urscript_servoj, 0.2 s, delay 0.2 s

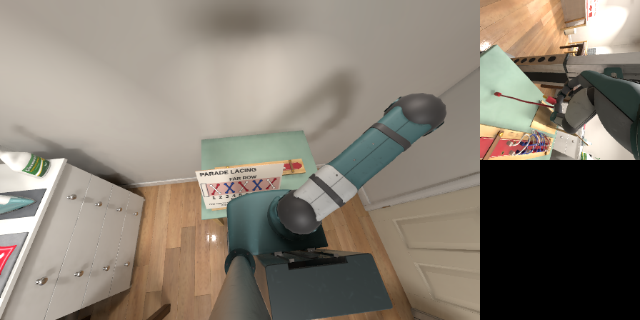R joints 58 54 95 80 126, 266 -291 222, 21 58 -79, -95 30 -4, 0, tips 18 35 107, 21 49 108, 7 45 63. Torso joints 833. Base. Head -6 63. Camera 2 166 965, 45 -4 -89, -10 -100 0
servoj([1.0059, 0.9507, 1.6497, 1.4050, 2.1945])
rq_move(255)
set_thumb([0.018, 0.035, 0.107])
set_index([0.021, 0.049, 0.108])
set_middle([0.007, 0.045, 0.063])
set_torso([0.833])
set_base([0.000, 0.000, 0.0000])
set_head([-0.0984, 1.1007])

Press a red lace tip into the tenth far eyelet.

servoj([0.7518, 1.1967, 1.4370, 1.5331, 2.1059])
set_thumb([0.018, 0.040, 0.104])
set_index([0.021, 0.044, 0.104])
set_middle([0.007, 0.044, 0.065])
set_base([0.000, 0.000, -0.0001])
